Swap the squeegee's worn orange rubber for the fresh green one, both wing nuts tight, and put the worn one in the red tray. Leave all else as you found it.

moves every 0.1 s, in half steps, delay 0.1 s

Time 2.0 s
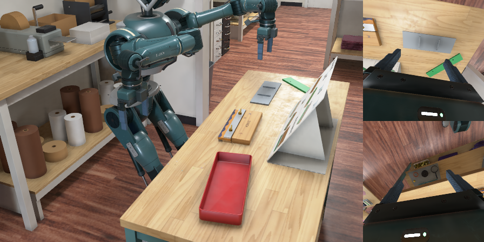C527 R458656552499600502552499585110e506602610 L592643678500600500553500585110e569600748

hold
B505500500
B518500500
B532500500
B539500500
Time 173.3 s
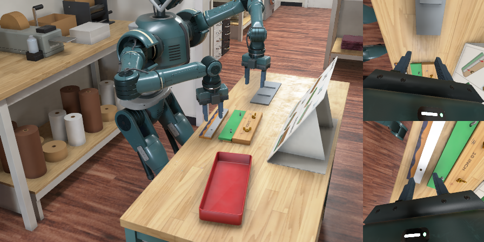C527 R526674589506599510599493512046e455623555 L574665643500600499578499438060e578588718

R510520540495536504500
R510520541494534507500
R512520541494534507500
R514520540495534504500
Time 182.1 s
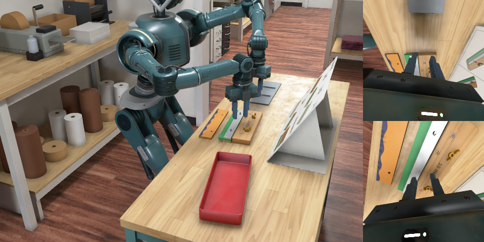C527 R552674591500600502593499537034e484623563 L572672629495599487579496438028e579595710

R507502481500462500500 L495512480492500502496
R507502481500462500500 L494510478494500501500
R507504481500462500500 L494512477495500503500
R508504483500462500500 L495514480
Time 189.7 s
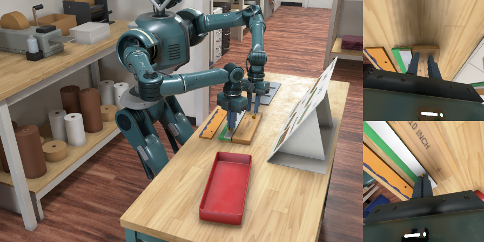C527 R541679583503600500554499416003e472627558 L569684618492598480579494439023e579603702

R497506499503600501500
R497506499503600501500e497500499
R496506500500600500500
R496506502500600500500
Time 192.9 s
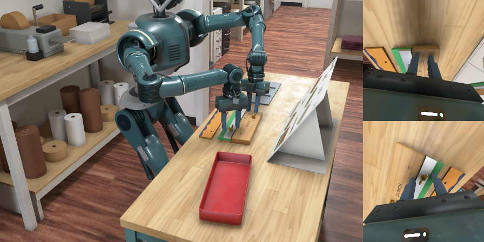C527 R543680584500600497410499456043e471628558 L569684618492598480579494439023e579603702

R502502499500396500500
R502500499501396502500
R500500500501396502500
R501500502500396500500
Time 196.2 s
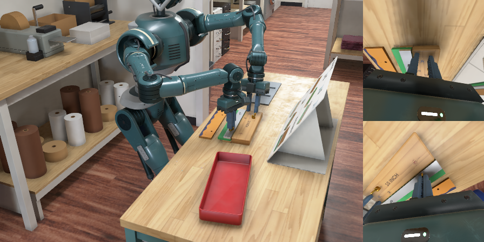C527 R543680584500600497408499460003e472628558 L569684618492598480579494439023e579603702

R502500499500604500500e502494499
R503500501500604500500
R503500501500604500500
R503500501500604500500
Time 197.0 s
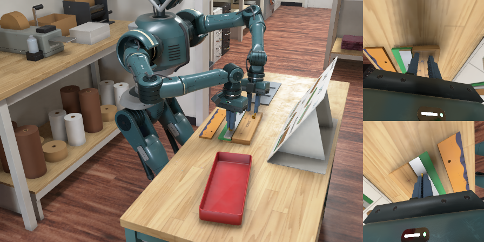C527 R545680583498600499421499561003e472629558 L569684618492598480579494439023e579603702

hold
R503500501500498500540
hold
R502500499500500500500
hold
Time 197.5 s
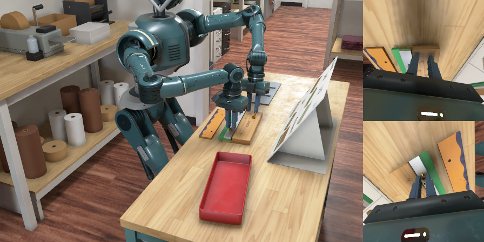C527 R545679583498600499420499560021e472628558 L569684618492598480579494439023e579603702

hold
R500502500
hold
hold
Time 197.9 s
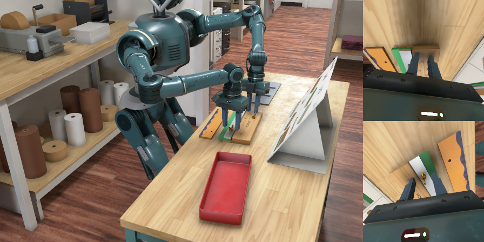C527 R545679583498600499420499561043e472629558 L569684618492598480579494439023e579603702

R500500500500476500500
R500502500500434500500
R502502499500406500500
R502502499500398500500
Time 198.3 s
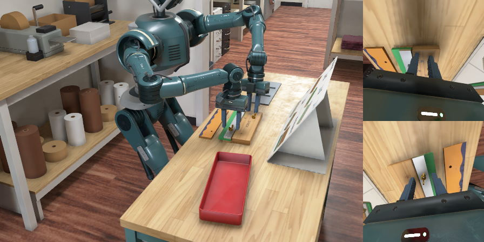C527 R544680584499600498403499523043e472629558 L569684618492598480579494439023e579603702

R500500500500396500500
R500500500500396500500
R500500500500396500500
R500500500500396500500e500492500
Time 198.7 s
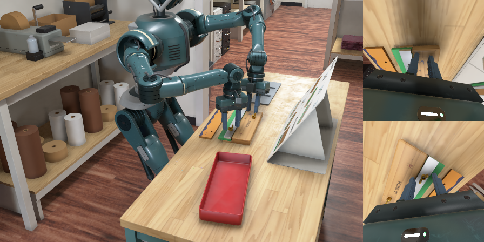C527 R543680584501600498420499440043e472628558 L569684618492598480579494439023e579603702

R502500499500396500500
R503502501500396500500
R503502501500394500500
R502502499500394500500
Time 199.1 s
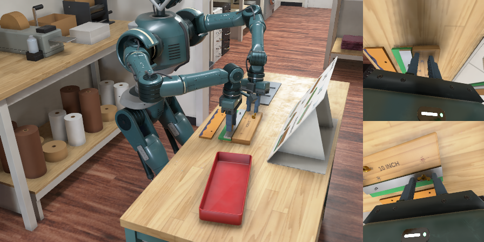C527 R542680584502600499487499401043e472627558 L569684618492598480579494439023e579603702

R500500500500396500500
R500500500500396500500
R500500500500396500500
R500502500500396500500e499488498
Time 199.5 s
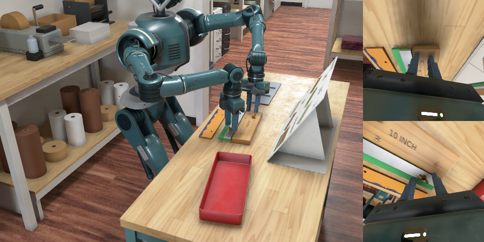C527 R541680583503600500553499415043e472627558 L569684618492598480579494439023e579603702

R500502500500420500500
R502500499500462500500
R502500499500490500500
hold
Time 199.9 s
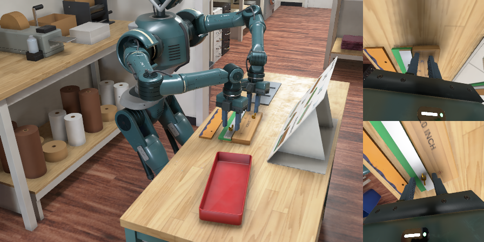C527 R541680582502600501580499440043e472626558 L569684618492598480579494439023e579603702

hold
R500500500500500500460
R500500500500500500460
R502500499500502500463
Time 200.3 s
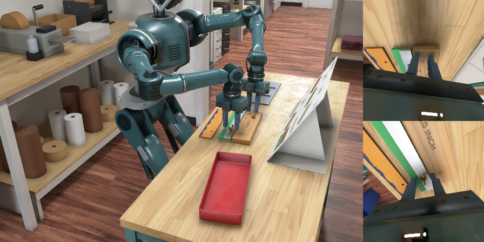C527 R541680582502600501580499440024e472626558 L569684618492598480579494439023e579603702

hold
hold
hold
hold
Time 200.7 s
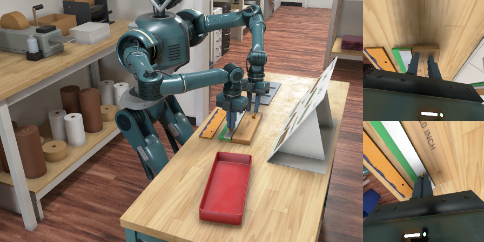C527 R541680582502600501579499439003e472626558 L569684618492598480579494439023e579603702

hold
R500500500500522500500
R499500498500564500500
R499500498500594500500
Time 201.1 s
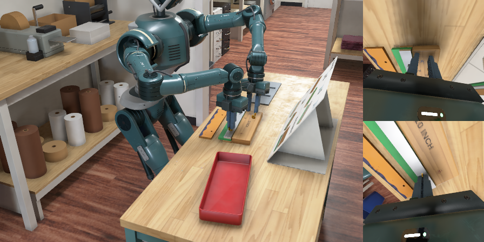C527 R541680583503600500557499418003e472626558 L569684618492598480579494439023e579603702

R499500498500604500500
R500500500500604500500
R500500500500604500500
R498500501502604499500
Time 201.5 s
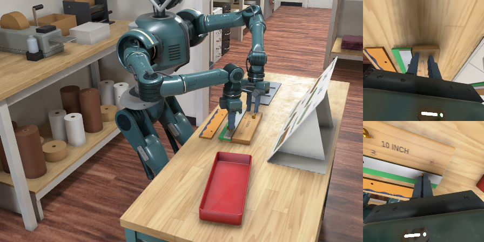C527 R542680584502600498492499400003e472627558 L569684618492598480579494439023e579603702

R498500501502604499500
R500500500500604500500
R501502502500606500500e503500501
R501502502500606500500
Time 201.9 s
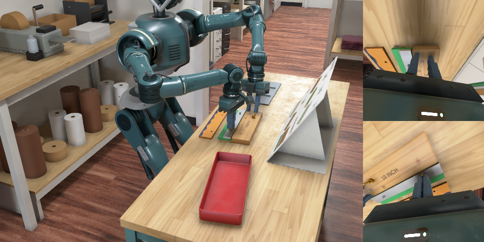C527 R543680584500600497418499443003e472628558 L569684618492598480579494439023e579603702

R500500500500604500500
R502500499500604500500
R502500499500604500500
R503500501500604500500e500500500
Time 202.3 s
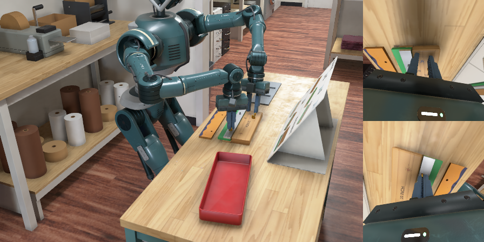C527 R544680584498600498402499518003e472629558 L569684618492598480579494439023e579603702

R503502501500604500500
R503502501500580500500
R504502500500540500500
hold
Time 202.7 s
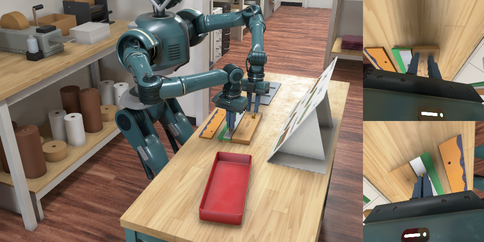C527 R544680583497600499420498560003e472629559 L569684618492598480579494439023e579603702

hold
hold
R503502501499498498540
hold
hold
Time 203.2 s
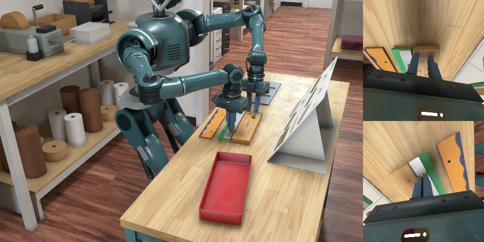C527 R545680583498600499420499560014e472629558 L569684618492598480579494439023e579603702

hold
hold
hold
hold
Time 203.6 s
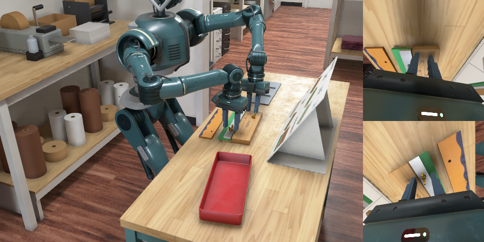C527 R545680583498600499420499560043e472629558 L569684618492598480579494439023e579603702

hold
R502500499500478500500
R500500500500436500500
R500500500500406500500
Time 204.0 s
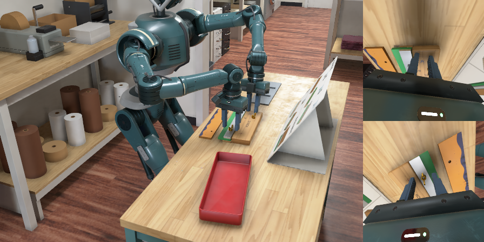C527 R545680583498600498413499549043e472629558 L569684618492598480579494439023e579603702

R500500500500396500500
R500500500500396500500
R502500499500396500500e502490499
R502500499500396500500
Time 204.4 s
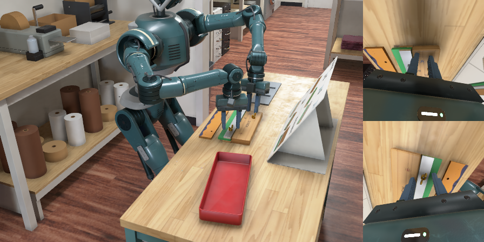C527 R543680584500600498403499475043e472628558 L569684618492598480579494439023e579603702

R502500499500396500500
R500500500500396500500
R500500500500396500500
R500500500500396500500
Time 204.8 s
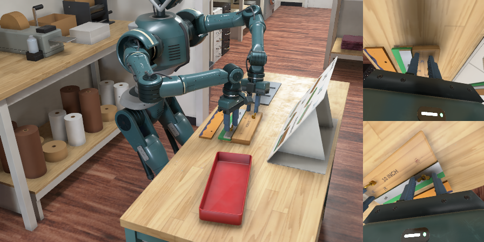C527 R542680584502600498450499414043e472627558 L569684618492598480579494439023e579603702

R499500498500396500500
R500500500500396500500
R502500499500396500500e502488499
R502500499500396500500 Le499498498
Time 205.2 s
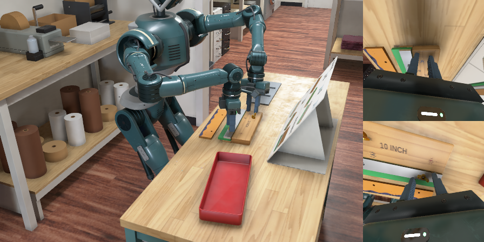C527 R541680583502600500525499403043e472626558 L569684618492598480579494439023e579603702

R502500499500396500500
R501502502500418500500
R501502502500460500500
hold
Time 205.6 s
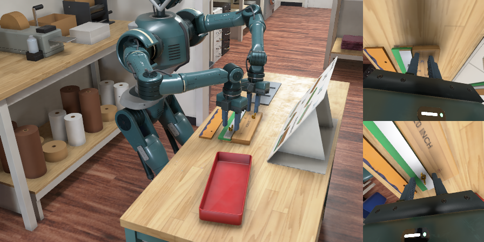C527 R541680582502600501579499439043e472625558 L569684618492598480579494439023e579603701

hold
R502500499500502500460
R502500499500500500460
R500502500500500500461
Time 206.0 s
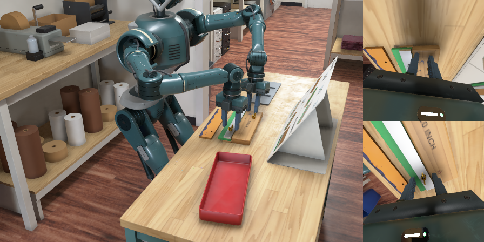C527 R541679582502600501580499440030e472625558 L569684618492598480579494439023e579603701

hold
hold
R502500499
hold
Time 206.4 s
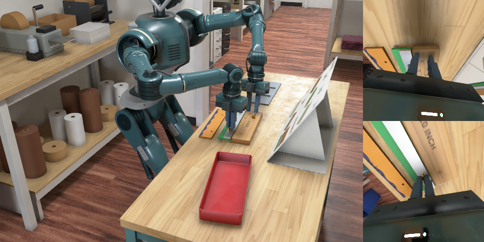C527 R541680582502600501580499440003e472625558 L569684618492598480579494439023e579603701

hold
R500500500500506500500
R500500500500544500500
R502500499500582500500
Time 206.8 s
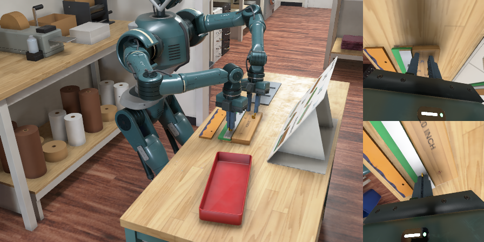C527 R541680582503600501576499435003e472625558 L569684618492598480579494439023e579603701

R500502500501600502500
R500502500500604500500
R500500500500604500500
R500500500500604500500
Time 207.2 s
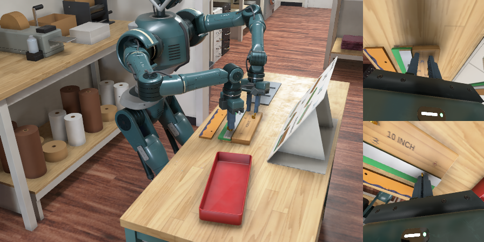C527 R541680584502600499502498400003e472627558 L569684618492598480579494439023e579603701

R500500500502604499500
R500500500502604499500
R500500500500606500500
R500500500500606500500
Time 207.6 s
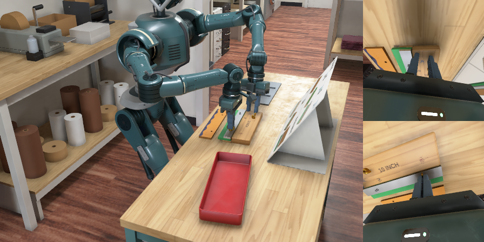C527 R542680584501600498438499422003e472628558 L569684618492598480579494439023e579603701

R500500500500604500500e500500500
R500500500500604500500
R501500502500604500500
R501500502500604500500
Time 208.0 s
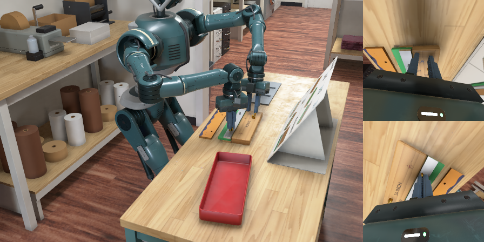C527 R544680584499600497401499489003e472628558 L569684618492598480579494439023e579603701

R501500502500604500500
R503500501500598500500e500500500
R503500501500560500500
R503500501500522500500
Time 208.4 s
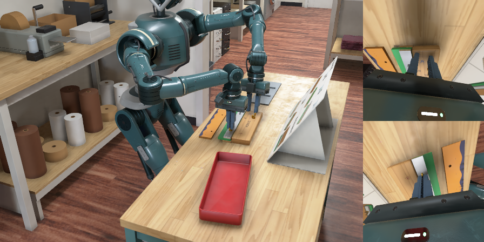C527 R544680583498600499418499557003e472629559 L569684618492598480579494439023e578602701

hold
hold
R503500501500498500540
hold
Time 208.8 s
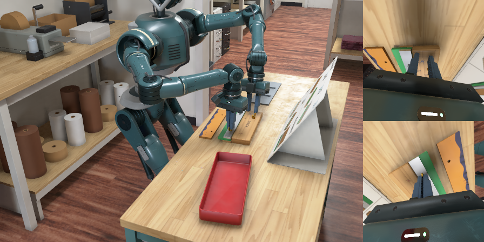C527 R544680583497600499421499561006e472629559 L569684618492598480579494439023e579602701

hold
hold
hold
hold
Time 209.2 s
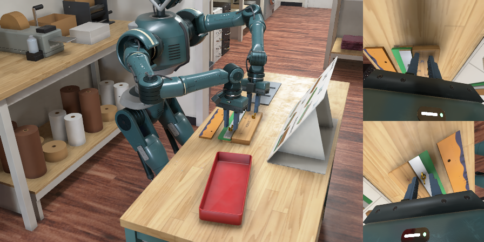C527 R545680583497600499420499560042e472629559 L569684618492598480579494439023e579602701

hold
hold
R500502500500494500500
R500502500500456500500
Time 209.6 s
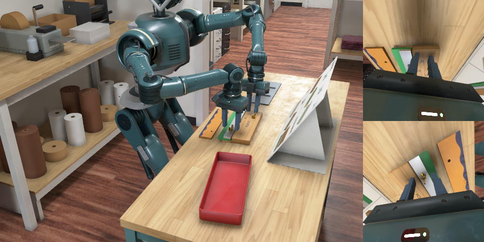C527 R545680583498600499417499555043e472629559 L569684618492598480579494439023e579602701

R500500500500418500500
R502500499500400500500
R502502499500396500500
R500502500500396500500
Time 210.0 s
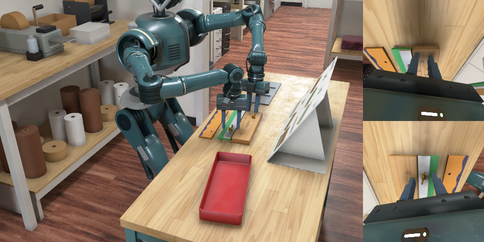C527 R544680584499600498400499494043e472629559 L569684618492598480579494439023e579602701

R499500498500396500500e499488498
R501500497500396500500
R502498499500396500500
R503500501500394500500
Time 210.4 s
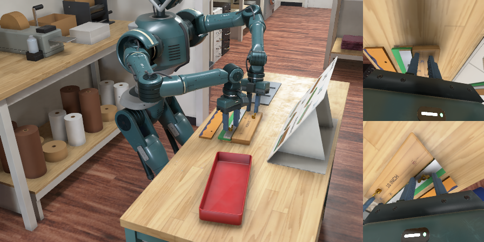C527 R542680584501600497433499425043e472627558 L569684618492598480579494439023e578603701

R502500499500394500500
R502502499500396500500
R502502499500396500500
R500502500500396500500
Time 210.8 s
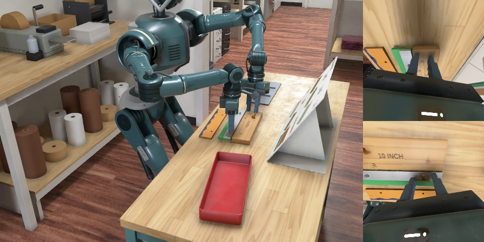C527 R541680583503600499516499401043e472627558 L569684618492598480579494439023e578603701

R499500498501396502500
R499500498501396502500
R500500500500402500500e497494499
R500502500500440500500
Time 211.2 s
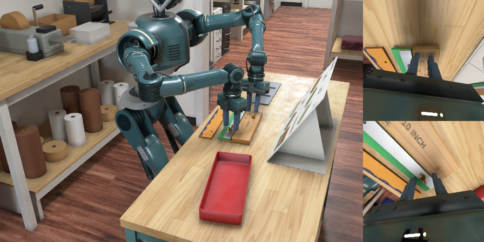C527 R541680582502600501574499433043e472626558 L569684618492598480579494439023e579603701

R502502499500480500500
R502502499
hold
R500500500500500500460
R500500500500500500460
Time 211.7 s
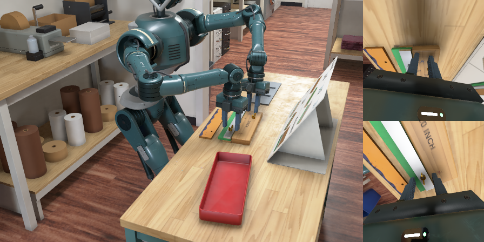C527 R541680582502600501580499440043e472626558 L569684618492598480579494439023e579603701

R500500500500500500460
hold
hold
hold
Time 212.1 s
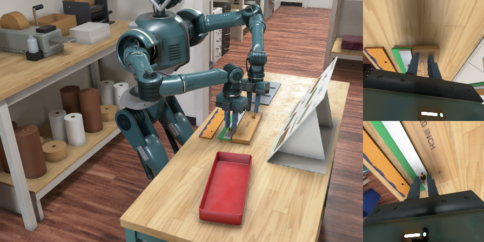C527 R541680582502600501580499440005e472626558 L569684618492598480579494439023e579603701

hold
hold
R502502499500508500500
R501500497500544500500
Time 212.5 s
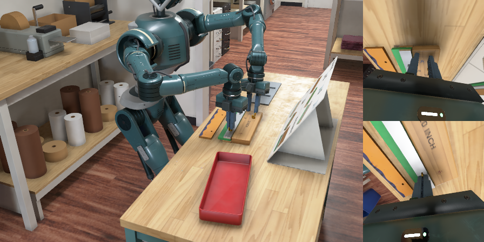C527 R541680582502600501579499439003e472626558 L569684618492598480579494439023e579603701

R501500497500582500500
R501500497500600500500
R502500499500604500500
R502500499500606500500e500498500
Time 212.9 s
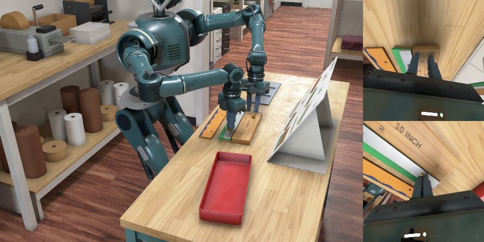C527 R541680583502600500522499402003e472627558 L569684618492598480579494439023e579603701

R502502499500606500500
R502502499500604500500
R502502499500604500500
R502502499500604500500
